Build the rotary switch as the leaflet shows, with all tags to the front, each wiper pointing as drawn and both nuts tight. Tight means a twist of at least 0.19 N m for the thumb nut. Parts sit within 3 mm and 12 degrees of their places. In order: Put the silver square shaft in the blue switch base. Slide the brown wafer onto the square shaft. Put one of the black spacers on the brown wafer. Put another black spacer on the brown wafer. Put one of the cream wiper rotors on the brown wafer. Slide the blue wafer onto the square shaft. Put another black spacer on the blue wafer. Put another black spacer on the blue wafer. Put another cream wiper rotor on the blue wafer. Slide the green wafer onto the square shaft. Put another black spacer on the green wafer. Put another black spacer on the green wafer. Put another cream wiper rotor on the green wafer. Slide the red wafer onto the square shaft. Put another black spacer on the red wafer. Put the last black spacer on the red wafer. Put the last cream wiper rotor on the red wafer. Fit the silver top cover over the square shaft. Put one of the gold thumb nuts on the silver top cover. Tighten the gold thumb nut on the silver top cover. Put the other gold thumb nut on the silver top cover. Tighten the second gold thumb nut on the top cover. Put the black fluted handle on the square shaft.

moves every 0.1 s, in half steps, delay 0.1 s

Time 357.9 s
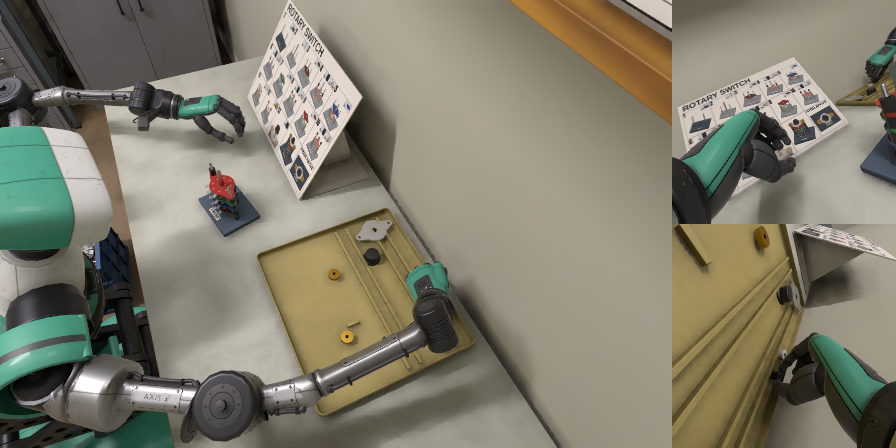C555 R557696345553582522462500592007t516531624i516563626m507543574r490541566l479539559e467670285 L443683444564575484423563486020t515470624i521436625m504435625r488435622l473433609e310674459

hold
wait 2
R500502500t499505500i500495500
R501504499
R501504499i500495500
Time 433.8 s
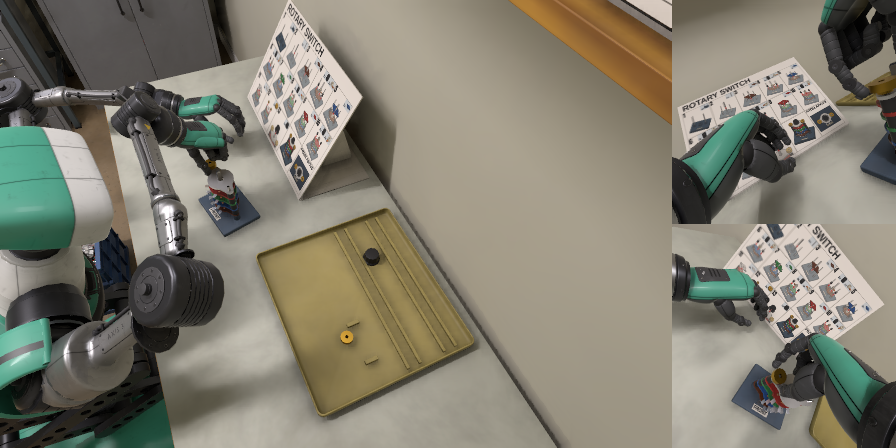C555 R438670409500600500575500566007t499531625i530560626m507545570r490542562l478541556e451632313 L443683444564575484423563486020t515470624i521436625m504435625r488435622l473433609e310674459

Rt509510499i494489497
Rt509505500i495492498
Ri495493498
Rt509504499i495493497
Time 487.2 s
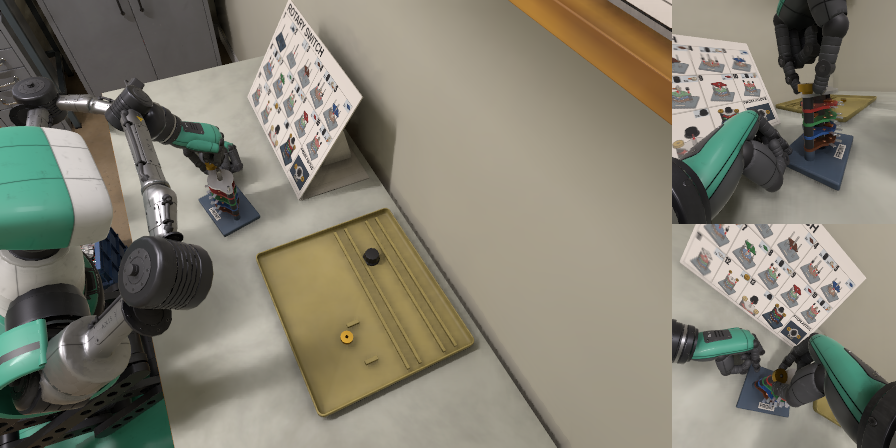C555 R438671409500600500591500542010t515529624i516561625m507545562r490543556l478542551e447630319 L442697417539567437413549499000t521456580i517452624m506457574r490460567l478461560e321676464

R503500500500510500500
R503498500500510500500
R503498500500510500500e490490504
R503500500500510500500
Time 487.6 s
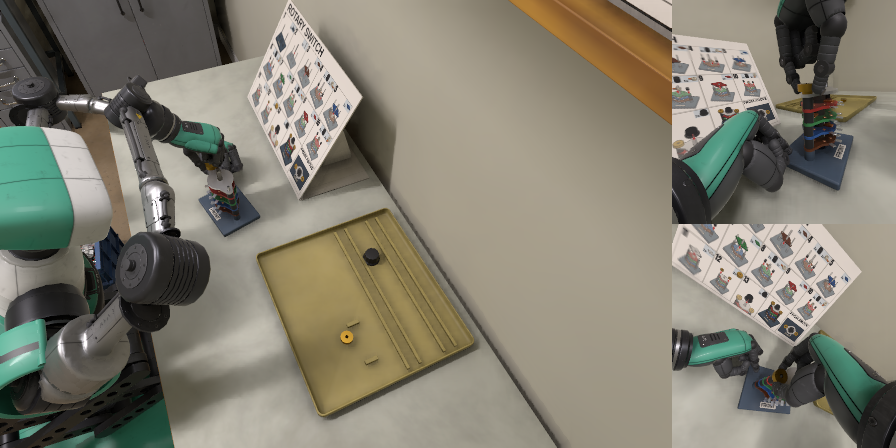C555 R438671409500600500593500536010t515529624i516561625m507545562r490543556l478542551e446629320 L442697417539567437413549499000t521456580i517452625m506457574r490460567l478461560e321676464

R501498499500510500500
R501500499500510500500t507535485
R501500499500510500500
R501498499500512500500
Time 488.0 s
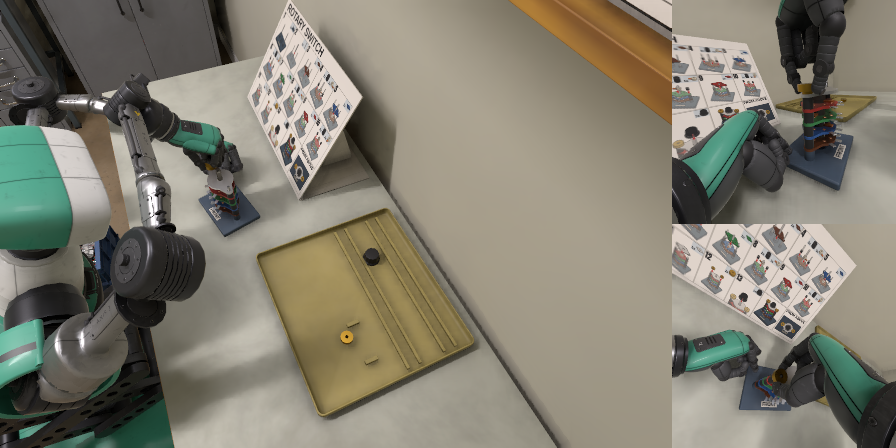C555 R438671409500600500596500530010t515529624i516561625m507545562r490543556l478542551e445628321 L442697417539567437413549499000t521456580i517452625m506457574r490460567l478461560e321676464

R501498499500510500500
R501500499500510500500
R501500501500510500500
R501500501500510500500
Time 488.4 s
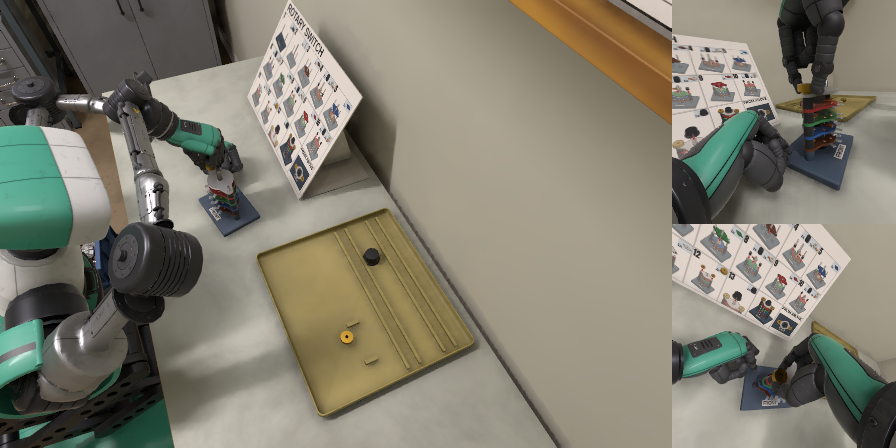C555 R438671409500600500597500523010t516529624i516561625m507545562r490543556l478542551e444628323 L442697417539567437413549499000t521456580i517452625m506457574r490460567l478461560e321676464

R501500499500510500500
R501500499500510500500
R501500499500510500500t505533485i505472486
hold
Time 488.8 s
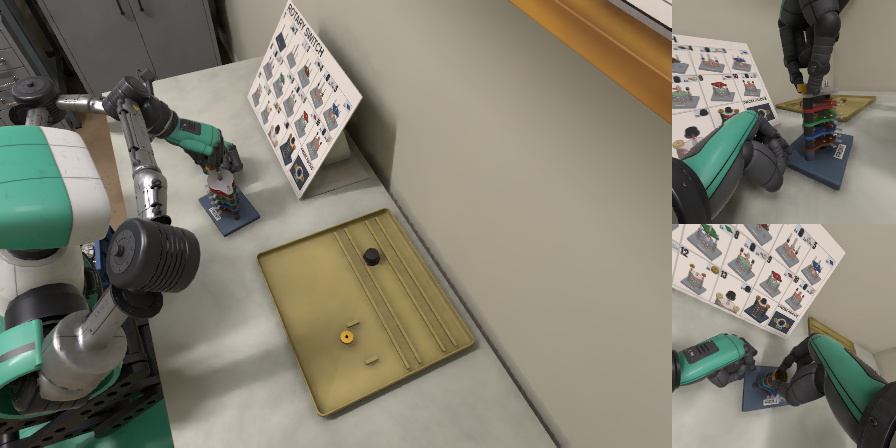C555 R438671409500600500599500516005t517532624i517558624m507545562r489543556l478542551e442627324 L442697417539567437413549499000t521456580i517452625m506457574r490460567l478461560e321676464

hold
hold
Li500504498
hold
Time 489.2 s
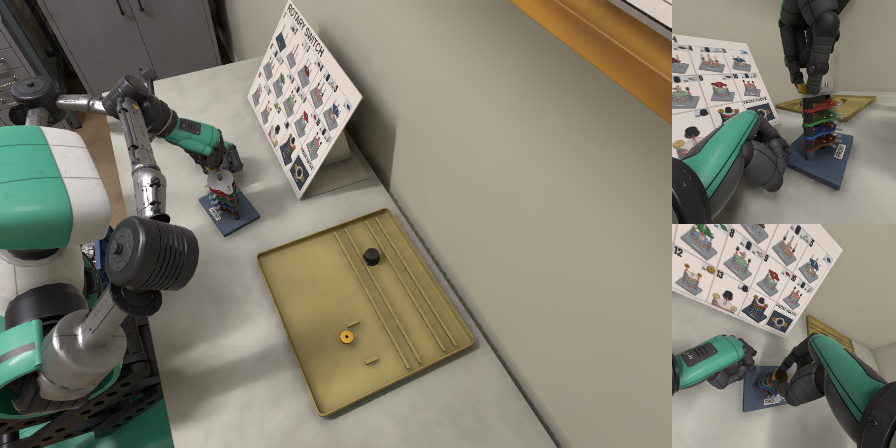C555 R438671409500600501599500513005t517532624i516558624m507545562r489543556l478542551e442627325 L442697417539567437413549499000t521456580i517452625m506457574r490460567l478461560e321676464

hold
hold
Li501506498
hold
hold
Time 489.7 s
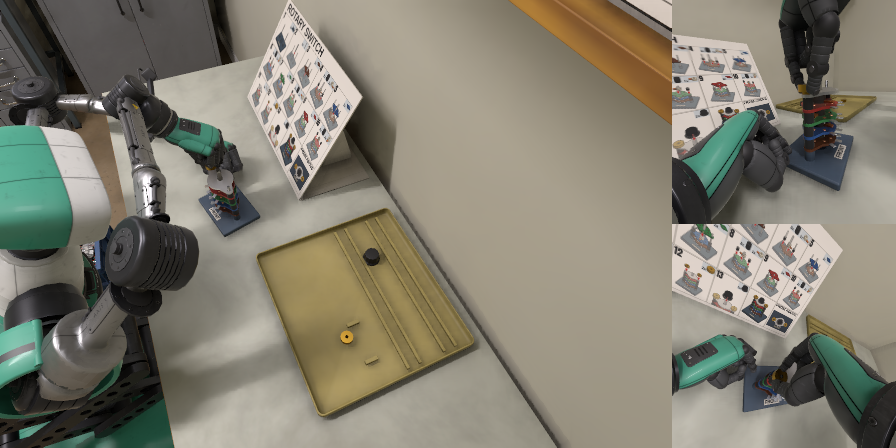C555 R438671409500600501599500513005t517532624i516558624m507545562r489543556l478542551e442627325 L442697417539567437413550499000t521456580i517452625m506457574r490460567l478461560e321676464

Li501506498
hold
hold
hold
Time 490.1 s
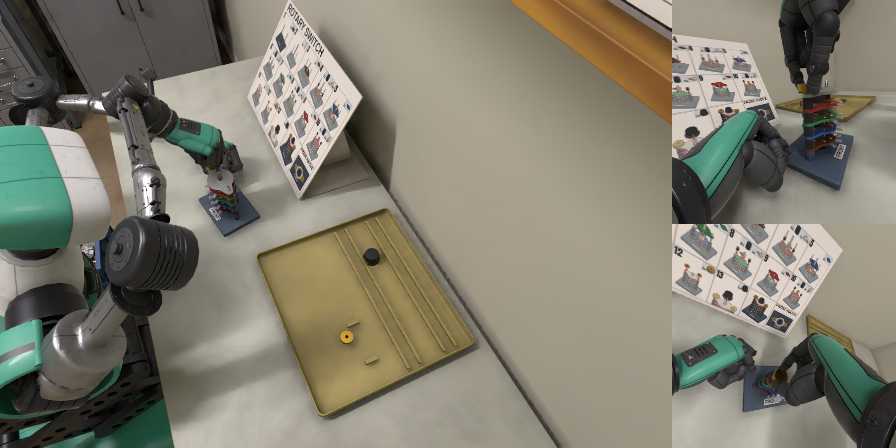C555 R438671409500600501599500513005t517532624i516558624m507545562r489543556l478542551e442627325 L442697417539567437413549499000t521456580i517452624m506457574r490460567l478461560e321676464

hold
Rt503533485 Li500505498
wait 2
Li500503499
R500500500
hold
R501500499
hold
R500500500
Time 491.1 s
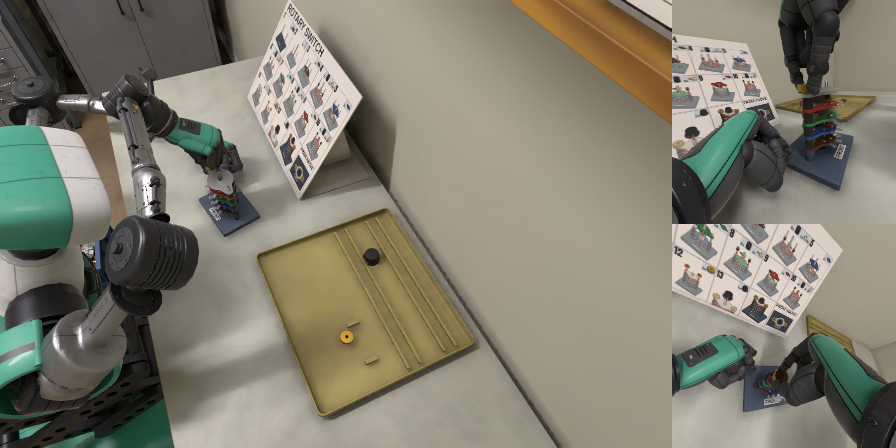C555 R438671409500600501599500513005t516532624i516558624m507545562r489543556l478542551e442627325 L442697417539567437413549499000t521456580i517452625m506457574r490460567l478461560e321676464

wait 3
Rt503527489i504477490
Rt501511497i501491497
Rt500499500i499500500
Rt500499500i499501500
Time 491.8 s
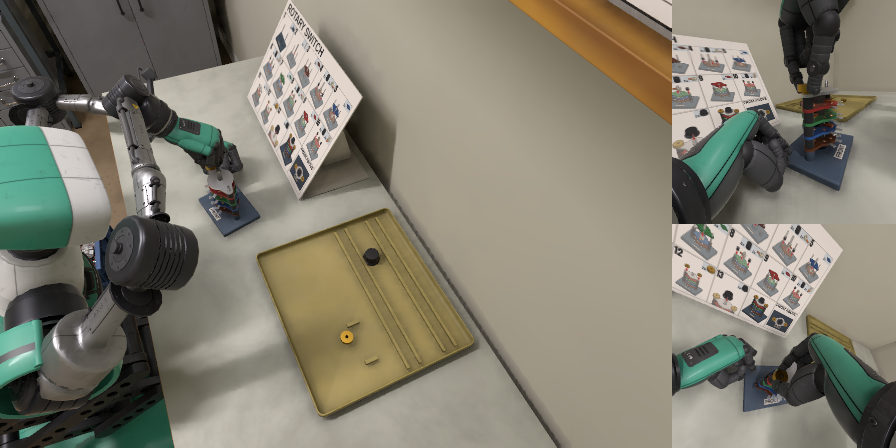C555 R438671409500600500599500513006t516532624i516559625m507545562r489543556l478542551e442627325 L442697417539567437413549499000t521456580i517452625m506457574r490460567l478461560e321676464

Rt500498500i500501500
Rt500498500i500502500
Rt500497500i500503500
Ri500503499
Rm500500501r500500501l500500501
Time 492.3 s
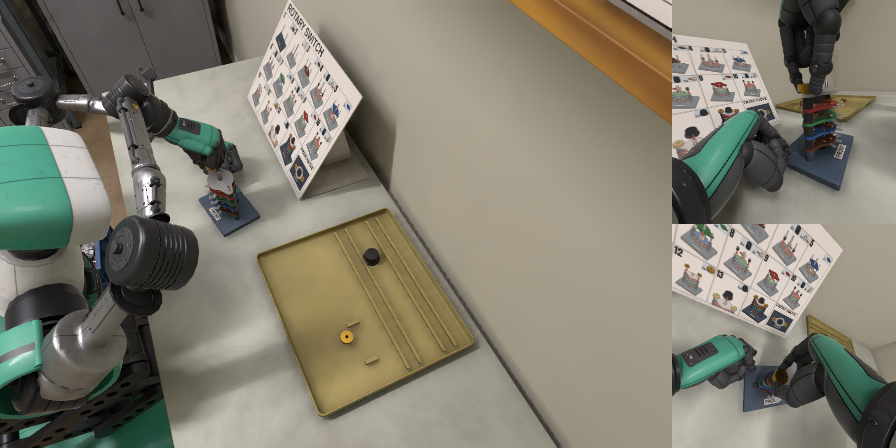C555 R438671409500600500599500513011t516528624i516562625m507545562r489543556l478542551e442627325 L442697417539567437413549499000t521456580i517452625m506457574r490460567l478461560e321676464

Ri500502500m500499505r500499504l500498504
Rt499500500m500498507l500499503
Rt500504500m500499510r501498509l501497508
Rt500509498i501494499m500500505r500499505l501499504
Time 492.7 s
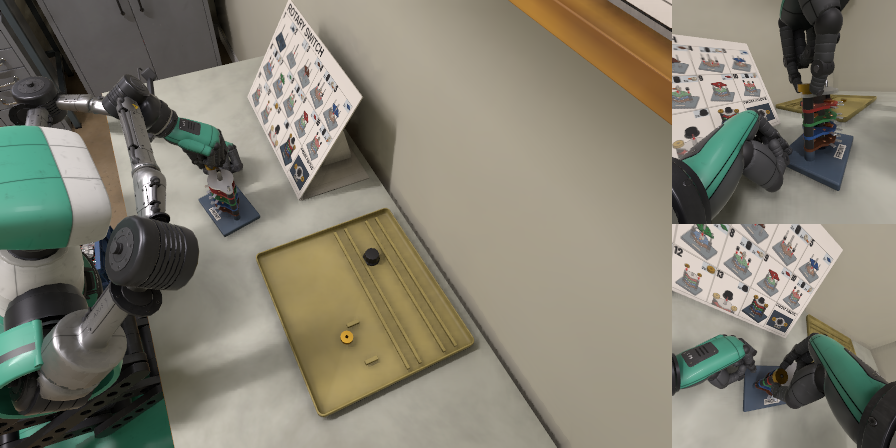C555 R438671409500600500599500513013t516527624i516565625m507543568r490542559l478541554e442627325 L442697417539567437413549499000t521456580i517452625m506457574r490460567l478461560e321676464

R501500499500496500500t500502500i499500500m499500505r500499505l500499505
R503500497500490500500t499499500i499502500l500500502
R504500498500482500500i499503501 Li500504498
R503500500500476500500t499499500
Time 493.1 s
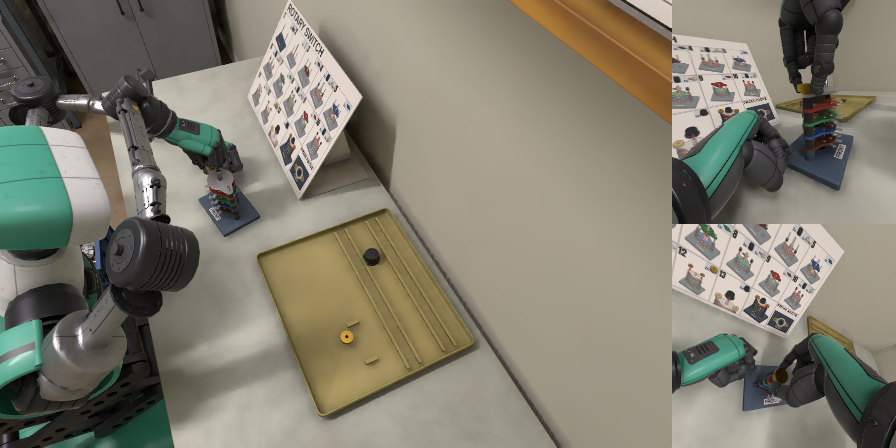C555 R438671408500600500598500518012t516527624i515566625m506543574r490540565l479539559e443628323 L442697417539567437413549499000t521456580i517452625m506457574r490460567l478461560e321676464

R500500500500470500500t499500500 Li500503498
R500500500500466500500i500499500 Li500503498
R500500500500464500500t499501500 Li500503498
R500500500500464500500
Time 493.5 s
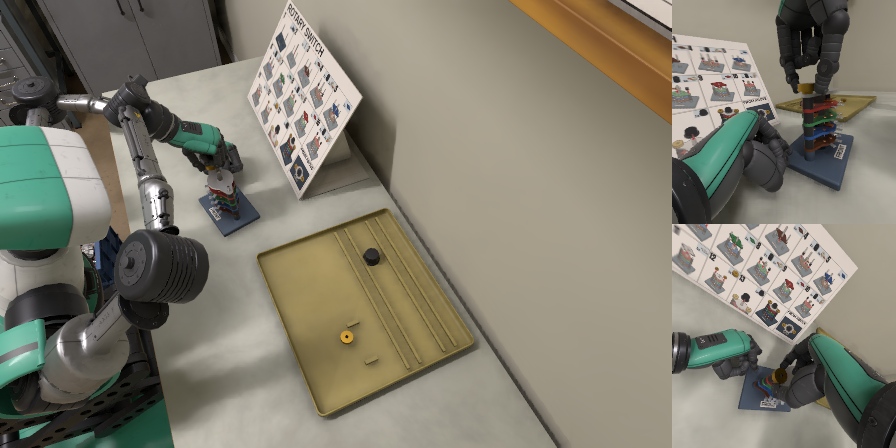C555 R438671409500600500593500536014t515526625i515567626m506543574r490540566l479539560e446629320 L442697417539567437413549499000t521456580i517453624m506457574r490460567l478461560e321676464

R500498500500464500500e519510474 Li500502499
R500498503500462500500t500501500e518510476
R500500503500462500500 Li500501499
R501502501500464500500 Li500501499
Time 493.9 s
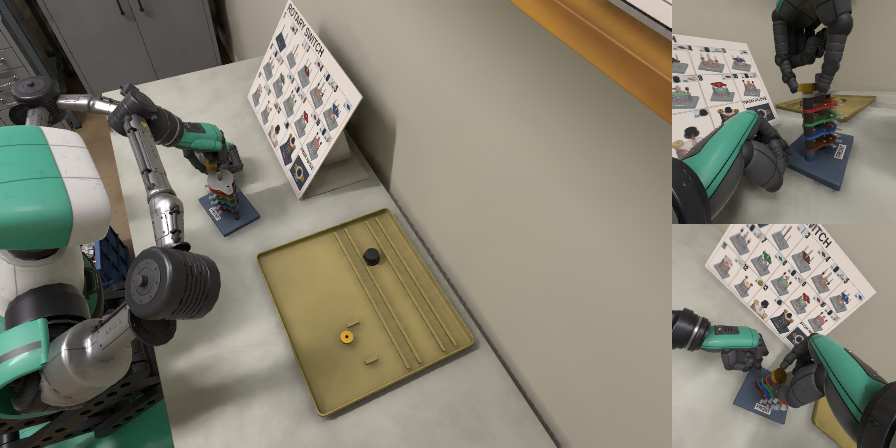C555 R438671409500600500578500562013t515527625i515566626m506543574r490540566l479539560e452632314 L442697417539567437413549499000t521456580i517453624m506457574r490460567l478461560e321676464

R500500500500464500500 Li500500499
R500500500501464501500 Li499500500
R501500499501468501500 Li499499500
R501500499499472501500 Li499498500
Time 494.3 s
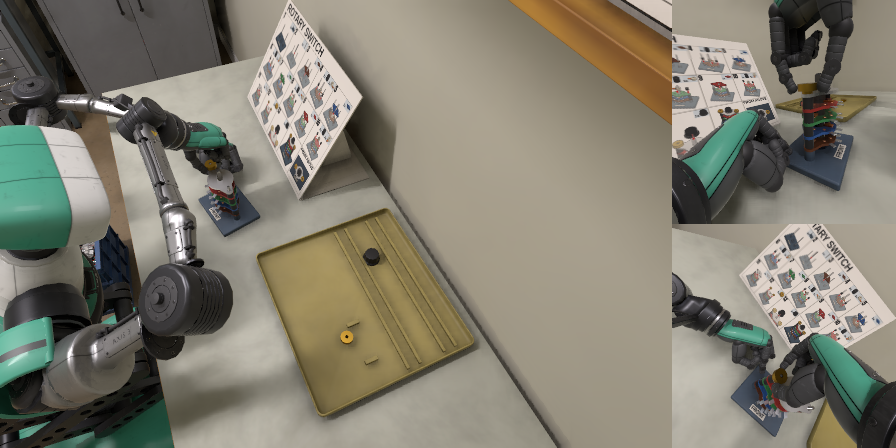C555 R437671409500600500562500578013t515527625i515566626m506543574r490540566l479539560e455636311 L442697417539567437413549499000t521456580i517453624m506457574r490460567l478461560e321676464

R501500501499480501500 Li499497500
R500502503500486500500 Li499496501
Li498495501
Li498495501
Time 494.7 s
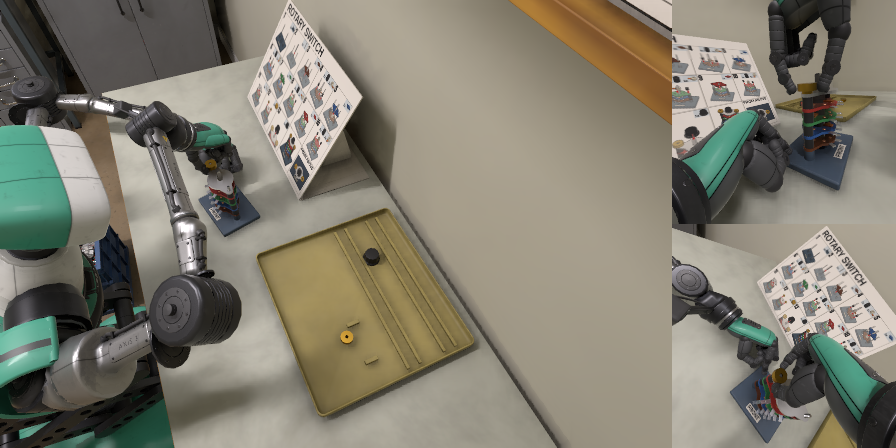C555 R438671409500600500549500587013t515527625i515566626m506543574r490540566l479539560e457639309 L442697417539567437413549499000t521456580i517452624m506457574r490460567l478461560e321676464

Li498494501
hold
Ri500497500 Li498494501
Ri500494500 Li498494501
Ri500494500 Li498493501
Rt500502500i500497500
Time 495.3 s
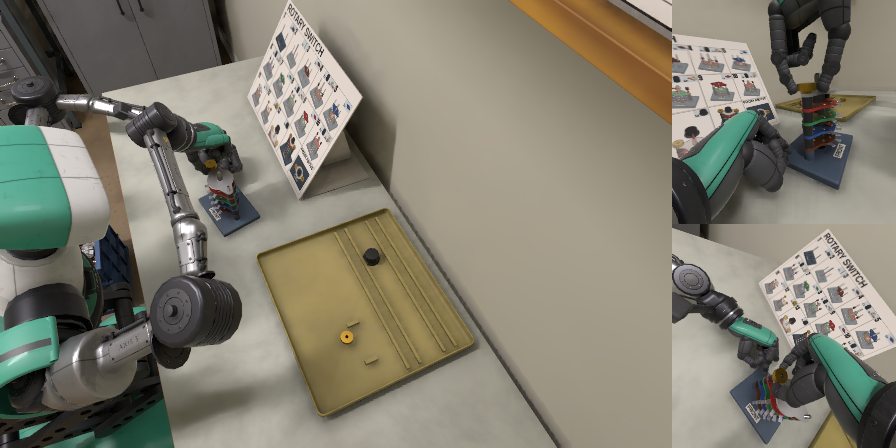C555 R437671409500600500548500588012t515527625i515564626m506543574r490540566l479539560e457639309 L442697417539567437413549499000t521456580i517451625m506457574r490460567l478461560e320676464

Rt501512497i502489496m500500499r500500499l500500499
Rt502522493i503480492m500500497r500500497l500500497 Li498493501
Rt503530488i505472487
Rt504529489i505473488m500500497r500500497
Rt504524492i504477490m500500497r500500497l501501497
R500500500t504519494i503481492m500500497
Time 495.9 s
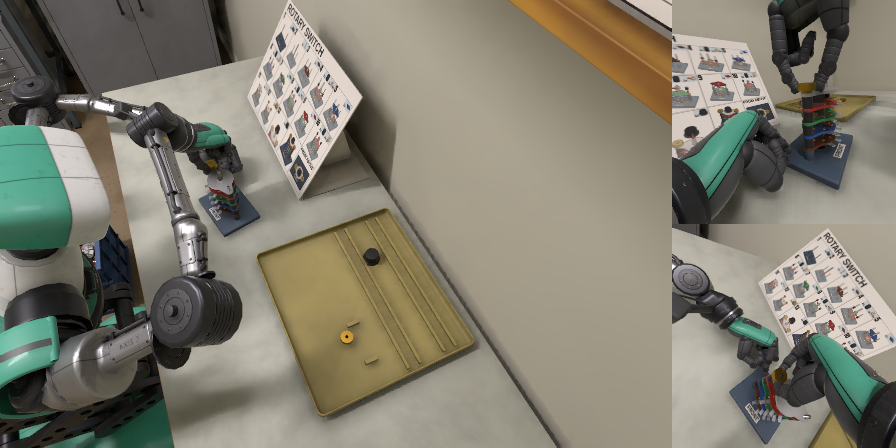C555 R438671409500600500548500587005t513532623i516560625m506543571r490540563l479539557e457639309 L442697417538567437413549499000t521456580i517450625m506457574r490460567l478461560e321676464

Rt504521493i502478491m500500497r500500497
Rt505524491i500475489m500500497r500501497l500500498
Rt505526490i504474489m500500497l500500498
Rm500500497r500501498
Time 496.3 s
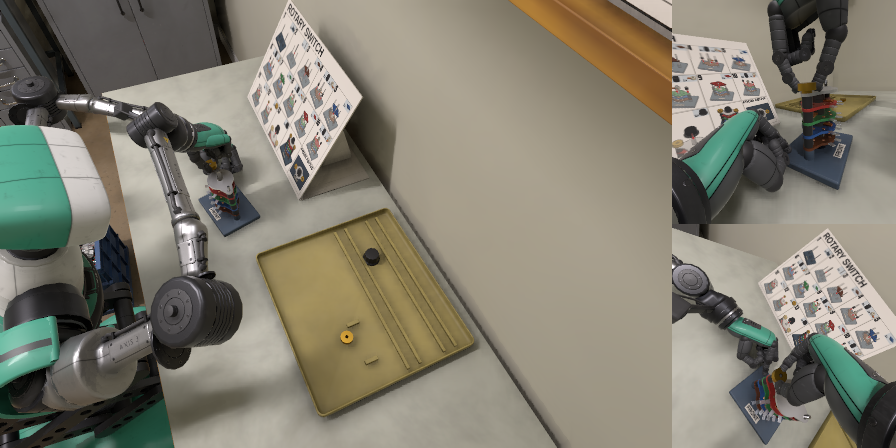C555 R438671409500600500548500587003t512533623i516558624m506543567r490541559l479540554e457639309 L442697417538567437413549499000t521456580i517449625m506457574r490460567l478461560e321676464

R499500499500504500500t506525490m500500497r500501498l500501498
R499500499500510500500
R499500499500512500500e492486503
R500500500499512501500i504475488m500501499r500501499l500501499e490486504
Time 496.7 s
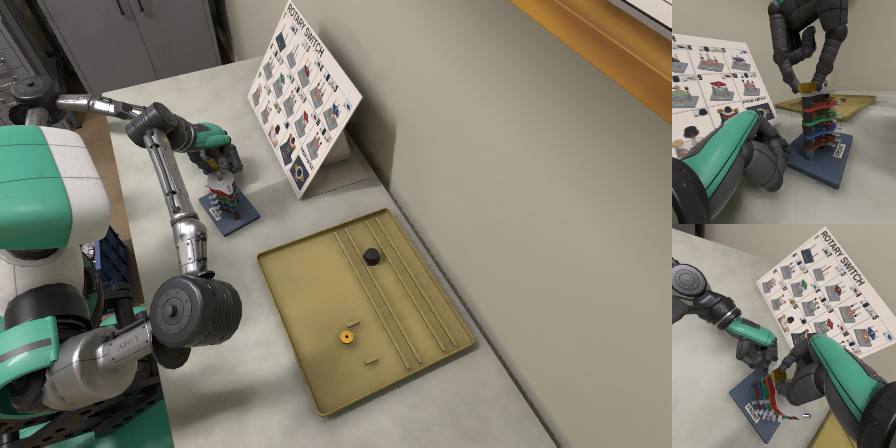C555 R438671409500600500551499586002t512534623i517558625m506544564r490542557l479541552e457639309 L442697417538567437413549499000t521456580i517449625m506457574r490460567l478461560e321676464

R500500500499514501500
R500500500500514500500
R500500500500514500500 Li499496501
R501500499500514500500
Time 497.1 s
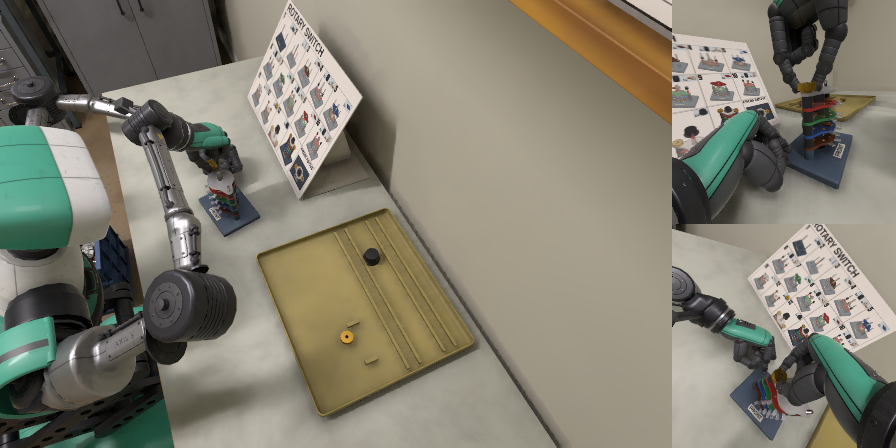C555 R438671409500600500560500580003t510534623i516558625m506544563r490543556l478542551e455636310 L442697417538567437413549499000t521456580i517449625m506457574r490460567l478461560e321676464

R501500499500514500500t510525490 Li499496500
R500500500500514500500 Li499498500
R501500499499514501500
R501500499497514500500
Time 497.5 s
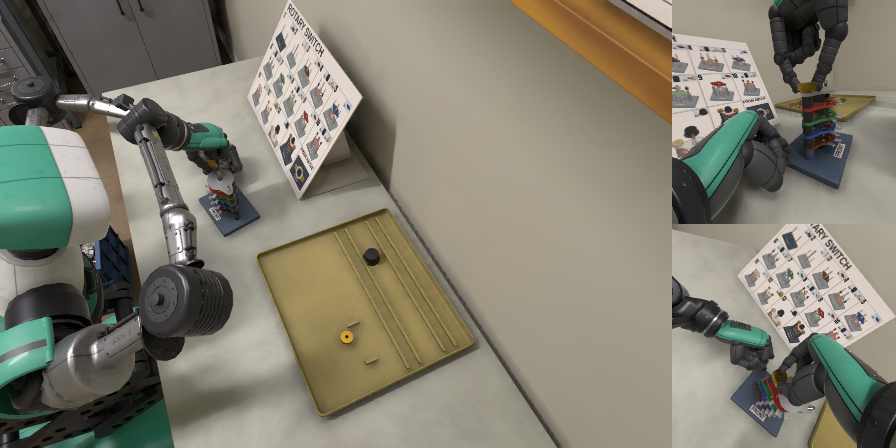C555 R438671409500600501566499575003t509534623i516558625m506544563r490543556l478542551e454635311 L442697417539567437413549499000t521456580i517449625m506457574r490460567l478461560e321676464

R501500499499514499500 Li499498500
R501500499500514500500 Li499498500
R501500499500514500500 Li499498500
R500500500500514500500t511525490 Li499498500
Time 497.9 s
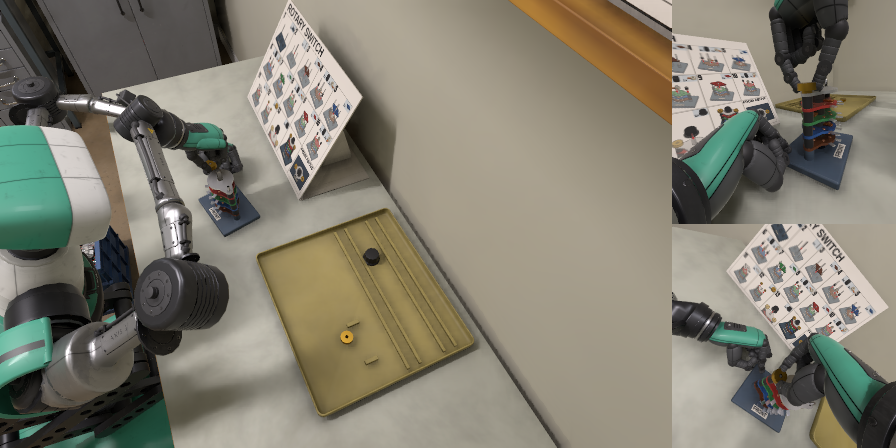C555 R438671409500600500573500568003t510534623i516558625m506544563r490543556l478542551e453634313 L442697417539567437413549499000t521456580i517449625m506457574r490460567l478461560e321676464

R500500500500514500500 Li499498500
R500500500500514500500 Li499498500
R500500500499514501500 Li499498500
R500500500499514501500 Li499498500
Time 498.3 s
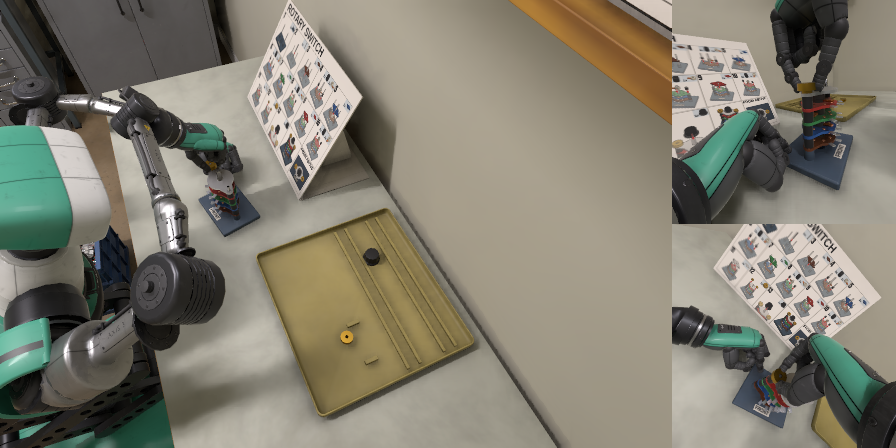C555 R438671409500600501580500561003t511533623i516558625m506544563r490543556l478542551e451633315 L442697417539567437413549499000t521456580i517450625m506457574r490460567l478461560e321676464

R500500500500514500500e487488507 Li499498500
R500500500500514500500 Li499498500
R500500500500514500500 Li499498500
R499500501500514500500 Li499498500
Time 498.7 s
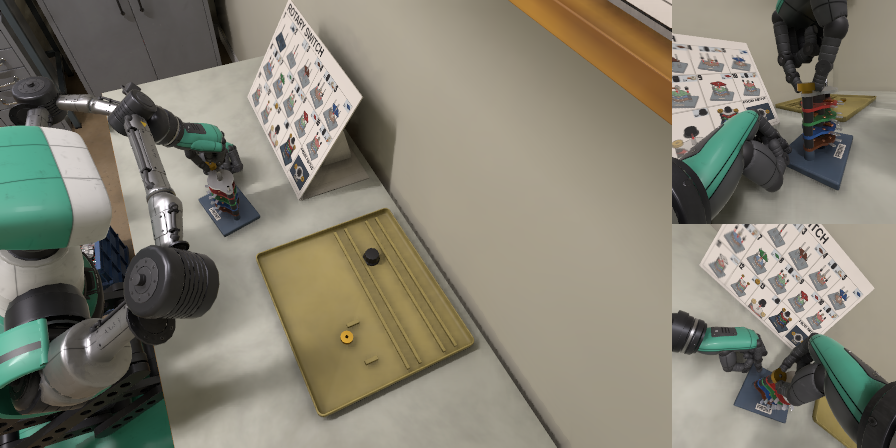C555 R438671409500600500585500552003t511533623i516558625m506544563r490543556l478542551e449631316 L442697417539567437413549499000t521456580i517450625m506457574r490460567l478461560e321676464

R499500501499514499500 Li499498500
R500500500500514500500
R500500500500514500500
R499500501500514500500
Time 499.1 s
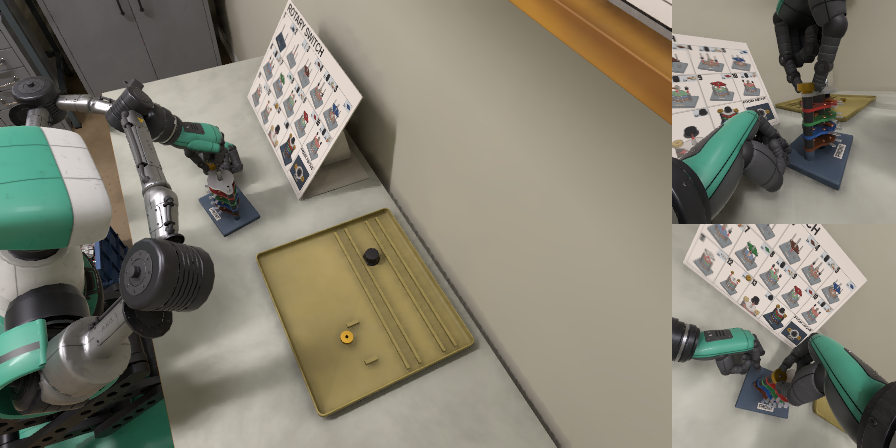C555 R438671409500600500590500544003t511533623i516558625m506544563r490543556l478542551e448630318 L442697417539567437413549499000t521456580i517450625m506457574r490460567l478461560e321676464

R500498503499514501500t512526490i505476489
R501498501499516501500
R501500501500514500500
R500500500500514500500
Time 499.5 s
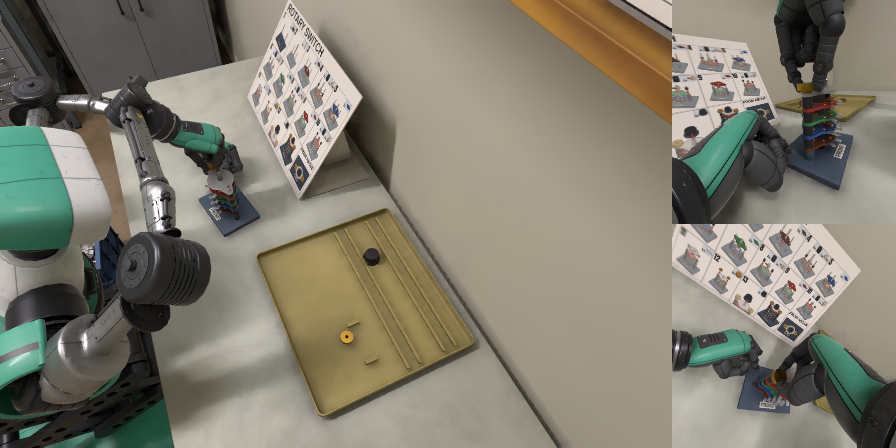C555 R438671409499600500594501535003t511533624i516558625m506544563r490543556l478542551e446629320 L442697417539567437413549499000t521456580i517450625m506457574r490460567l478461560e321676464

R501500501500514500500
R500500503500514500500
R500500503500514500500 Li499497500
R500500503500514500500
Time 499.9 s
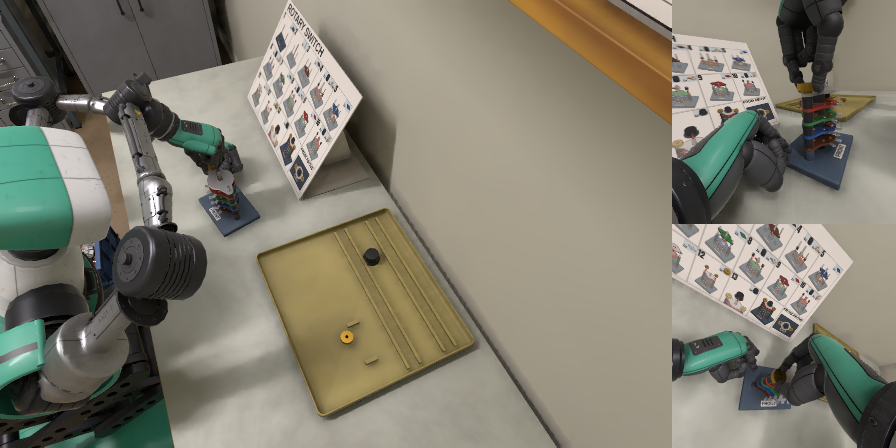C555 R438671408500600500597500524004t512533624i516557625m506544563r490543556l478542551e444628323 L442697417539567437413549499000t521456580i517450625m506457574r490460567l478461560e321676464

R500500503500510500500
hold
hold
hold
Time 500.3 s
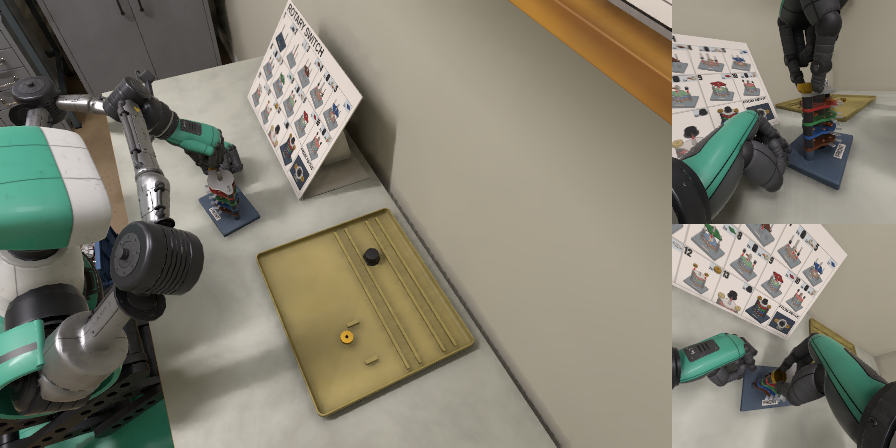C555 R438671408500600500598500519004t511532624i516558625m506544563r490543556l478542551e444628324 L442697417539567437413549499000t521456580i517449625m506457574r490460567l478461560e321676464

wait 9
Rt508518494i503485494
Rt502504499i501496499
Rt500499500i500501500
Rt500499500i499501500
Rt501498500i499502500
Rt501498500i499502500
Rt503494500i500507500m500500502r500499502l500499501
Rt504495500i499507500m500499505r500497503l500498505
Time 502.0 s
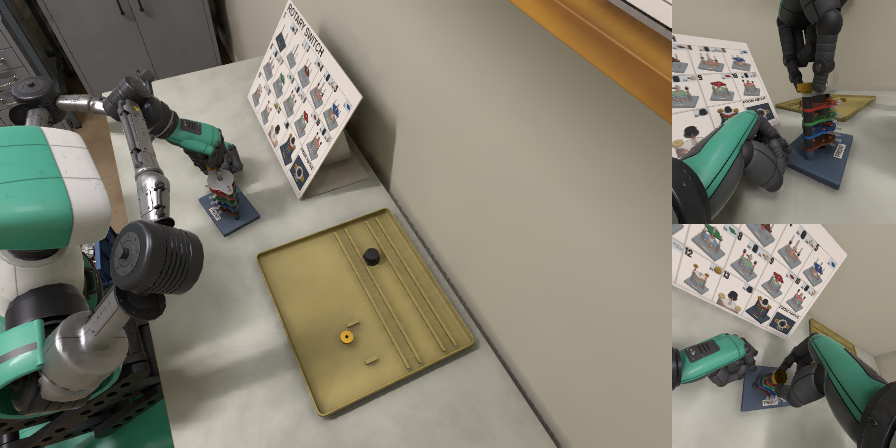C555 R438671409500600500598500519009t510529624i516561625m506544563r490543556l478542551e443628324 L442697417539567437413549499000t521456580i517449625m506457574r490460567l478461560e321676464

Rt504497500m500499504r500498506l500499504
Rm500499507r500499504l501498504 Li499498500
Rt501501500i500501500m500500505r500500503l500499504
Rm500500505r500501504l500499504
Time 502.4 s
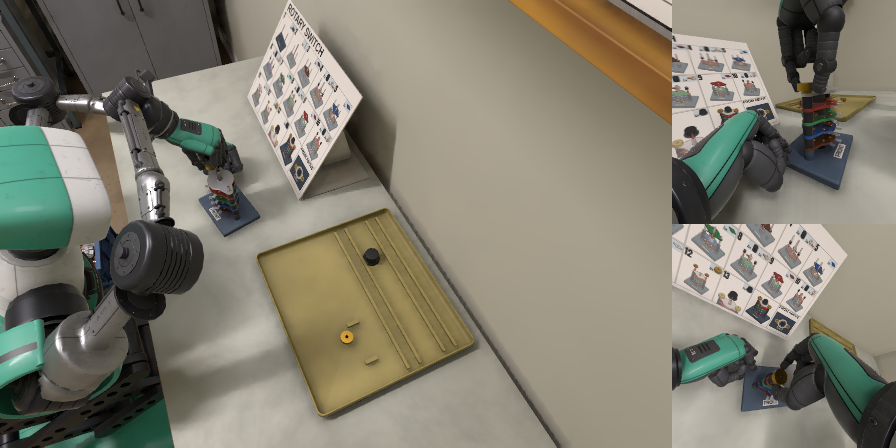C555 R438671409500600500598500519016t514525624i515567625m506543568r490540561l479540555e443628324 L442697417539567437413549499000t521456580i517449625m506457574r490460567l478461560e321676464

R500500500500498500500
R501500501500494500500m500500502r500500502
R501500501500488500500r500499502e504496490
R500500500500480500500e507498484
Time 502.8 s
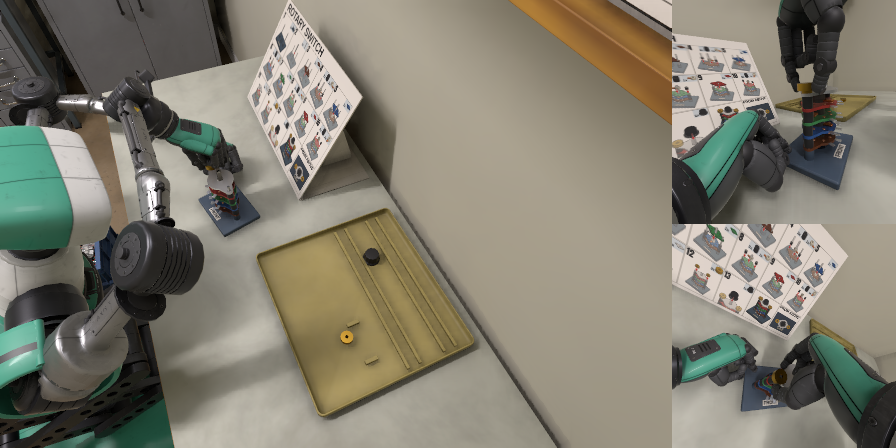C555 R438671409500600500598500521016t515525624i515568625m506543573r490541565l478539559e444628324 L442697417539567437413549499000t521456580i517449625m506457574r490460567l478461560e321676464

R499500499500474500500
R501502499500470500500
R501500501500466500500
R500500500500464500500l500500501
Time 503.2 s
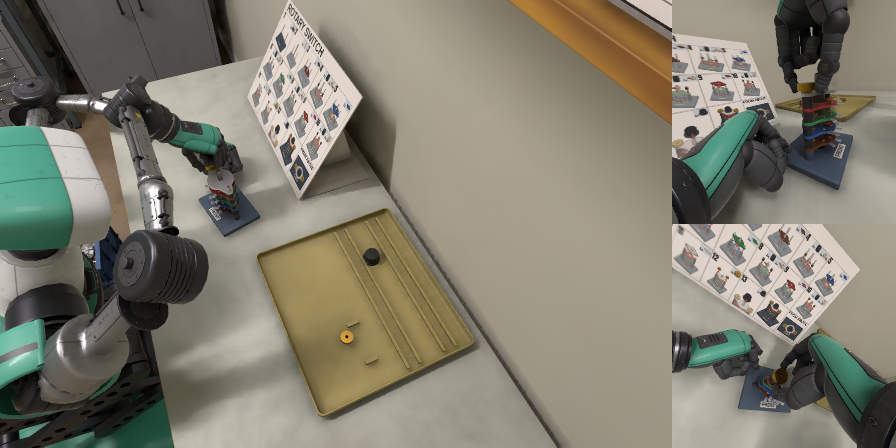C555 R438671409500600500593500537015t515525624i515568625m506543573r490540566l478539559e446629320 L442697417539567437413549499000t521456580i517449625m506457574r490460567l478461560e321676464

R500500500500464500500
R500500500500464500500
R500500500500464500500e519514474
R501500499501464501500e519516474
